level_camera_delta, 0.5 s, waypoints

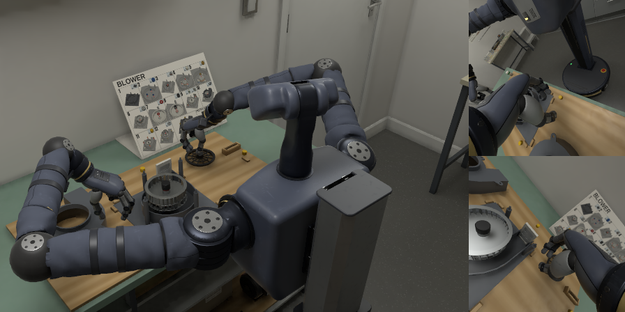R -114 898 1337, -1 100 0, -88 -1 47, 18, tips 15 30 124, 23 64 125, 6 63 125, -10 41 64, -22 40 57. L -299 861 967, 1 100 0, -99 1 -11, 40, tips 15 -19 124, 24 -74 125, 6 -75 125, -10 -41 66, -22 -39 60. Base. Camera 1050, 1 57 82, 100 -2 0

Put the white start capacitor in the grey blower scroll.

R681509528500432499499t499500500i500500500m500500500r500500501l500499502 L499504500500500500501t500500500i500500500m500500500r500500499l500500500
